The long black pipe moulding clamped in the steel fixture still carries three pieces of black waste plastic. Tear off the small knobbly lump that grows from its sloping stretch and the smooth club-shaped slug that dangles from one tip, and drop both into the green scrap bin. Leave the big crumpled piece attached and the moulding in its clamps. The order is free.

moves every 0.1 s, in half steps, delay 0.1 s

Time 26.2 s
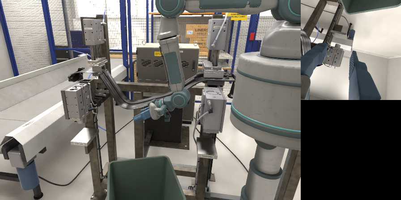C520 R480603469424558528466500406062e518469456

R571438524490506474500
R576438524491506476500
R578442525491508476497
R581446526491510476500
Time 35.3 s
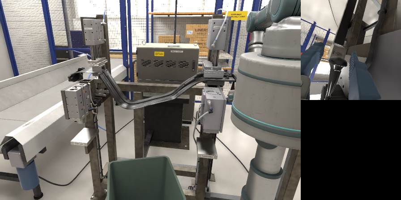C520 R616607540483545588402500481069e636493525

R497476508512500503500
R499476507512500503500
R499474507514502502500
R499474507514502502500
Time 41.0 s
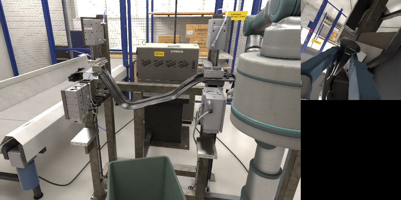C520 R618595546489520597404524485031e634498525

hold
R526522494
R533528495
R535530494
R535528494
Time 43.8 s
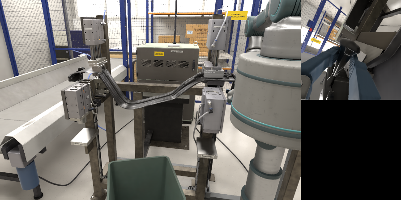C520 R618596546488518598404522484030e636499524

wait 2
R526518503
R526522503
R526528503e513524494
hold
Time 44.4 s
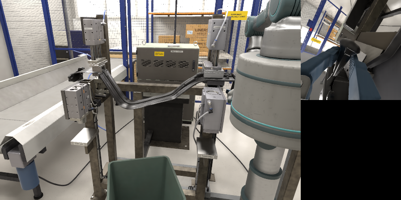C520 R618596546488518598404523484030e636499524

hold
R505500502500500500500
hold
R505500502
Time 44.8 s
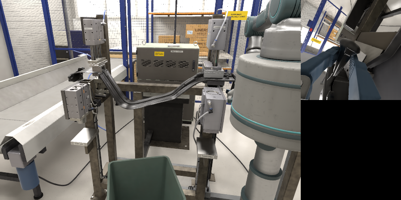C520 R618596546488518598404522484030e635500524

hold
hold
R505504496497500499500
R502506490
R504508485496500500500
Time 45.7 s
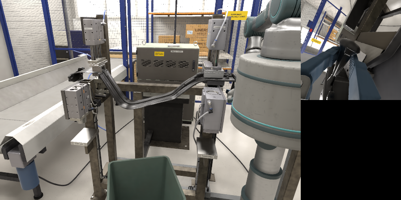C520 R618596546488519598404522484030e634499524

R498514468
hold
R498514468492498502500
hold
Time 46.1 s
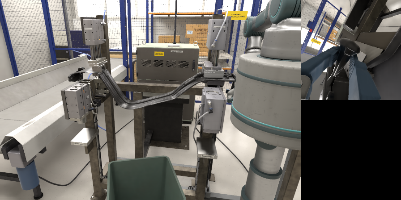C520 R618596546488520597404522484031e634499525

hold
R498516463489502501500
R497518457
R497518457489502501500
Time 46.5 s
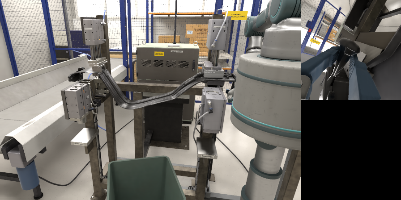C520 R618596546488520597404522483031e635499524

hold
hold
R505522455
R511528453490506502500
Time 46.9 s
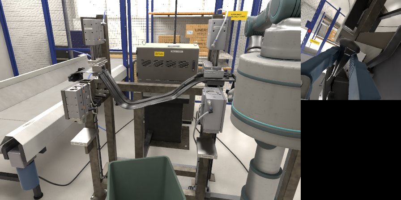C520 R618596546487521597404522482031e636499524

R512528455
hold
hold
R514532451489506501500
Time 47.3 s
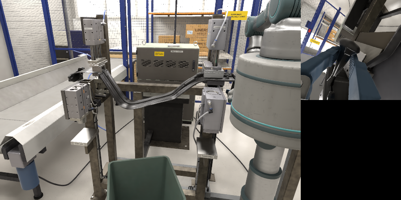C520 R618596546487520597404521483031e636499524

R519536451489508501500
R501498497500500500500
hold
hold
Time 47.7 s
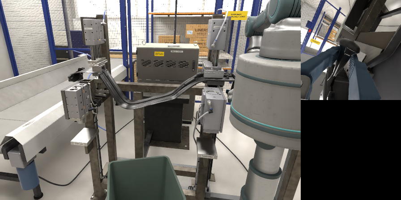C520 R618596546487520597404521483031e636499524

R504498494
R505498496
R503498496
R506498495500502496500
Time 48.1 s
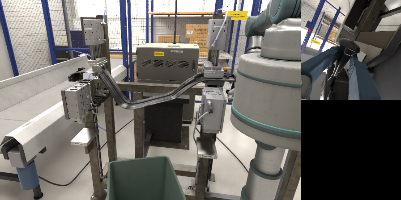C520 R618596546487520597404520483031e635499524

R514500493502504495500
R521502492501506493500
R527502492500508491500
R529504491500508491500
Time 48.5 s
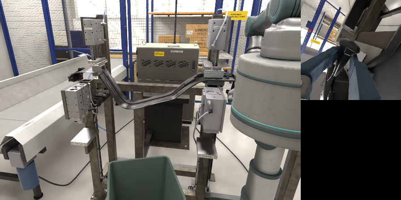C520 R618596546488520597404521484031e636499524

R527504492501508493500
R529504491
hold
hold
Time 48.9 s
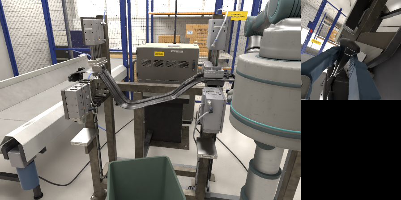C520 R618596546489520597404522485030e636499524

R535504490501508493500
R541504489502512490500
R543504488
R543504488500510491500
R545504488
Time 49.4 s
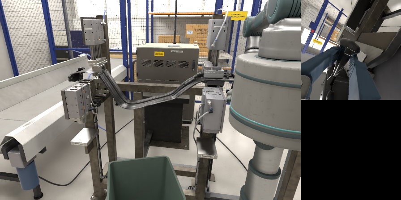C520 R618596546491519598403522487030e635499524

hold
R506498499500500500500
hold
R506498499500500500500
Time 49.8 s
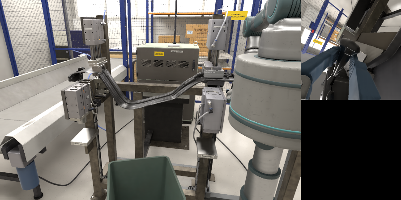C520 R618595546491519598403521487030e633500525

hold
R508498498
hold
R504502500
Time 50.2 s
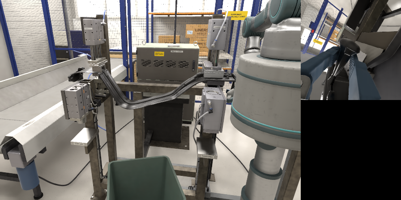C520 R618595546491519598403521487030e632500525

R504506503499498498500
R500510504
R501516506
R498520510499496498500
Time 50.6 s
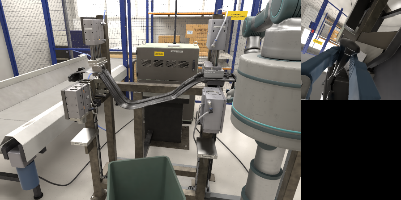C520 R618595546491519598403522487031e632500525

R496524511
R496526511
R496526511497496499500
hold
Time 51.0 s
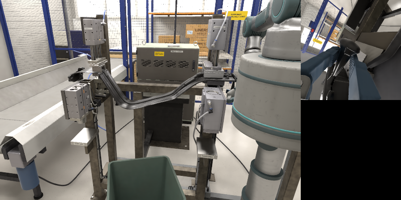C520 R618596546490518598403522486031e632500525

hold
R496530515
R496532520
R496534520
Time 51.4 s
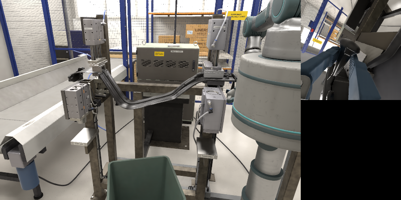C520 R618596546490518598404523486031e632500525

hold
hold
R498536523
R499536527
R500502504500500500500
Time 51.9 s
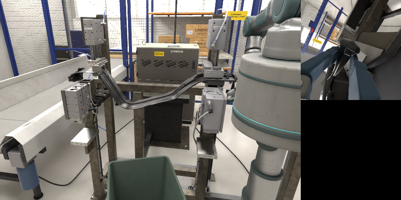C520 R618596546490518598404523486031e632499525

hold
R500502504
hold
hold
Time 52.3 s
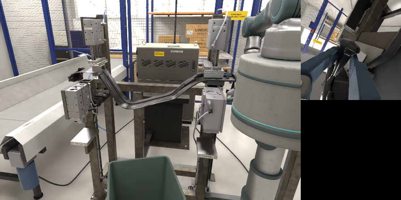C520 R618596546491519598403522486030e632499525

R506502504502496490500
R510504502503496483500
R516504501503496479500
R521504499503494474500
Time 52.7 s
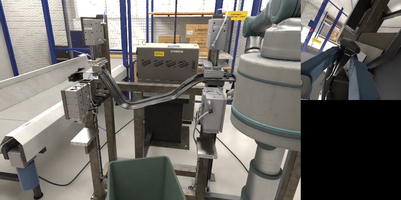C520 R618596546490519598405526485031e633499525

hold
R522504500503498483500
R524504500
hold
R524504500503498483500
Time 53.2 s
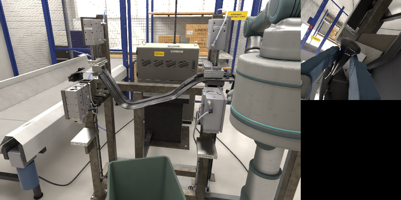C520 R618596546489519598406529484032e635499524

R524504500504496471500
R521506499504494463500
R521506499503496465500
hold
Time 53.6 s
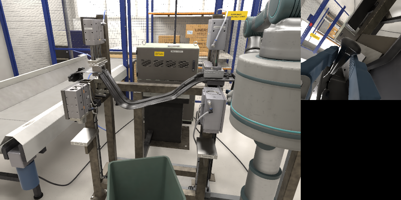C520 R618596546489519598409538483036e634500524

hold
R521506499505496469500
R521506499506492457500
R521506499504494463500
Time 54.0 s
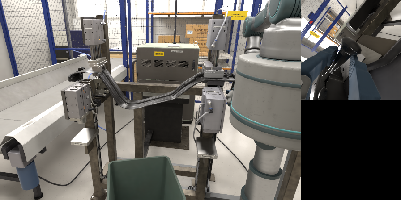C520 R617596546489518598412544482040e633500524

R524506500502496472500
hold
hold
R524506500500498491500
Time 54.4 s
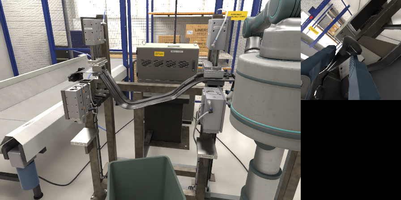C520 R617596546489518598414548482041e633500524

R522504500497500504500
R522504500495502518500
R521504501493502523500
R518504500494502525500
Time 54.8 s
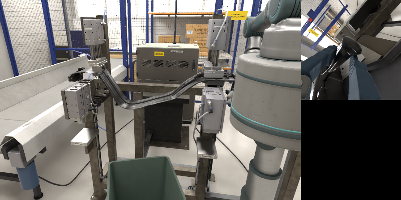C520 R618596546488518598409537482036e636499524

R516504501494502525500
R514504502495502527500
R512504503495504527500
R510504502494504529500
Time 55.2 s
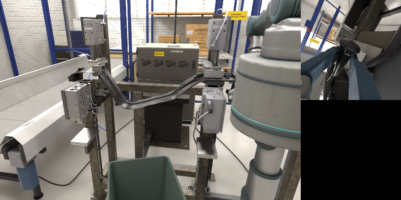C520 R618595546485519597403516482030e638499524

R508502503494504529500
R506502504496502520500
hold
hold
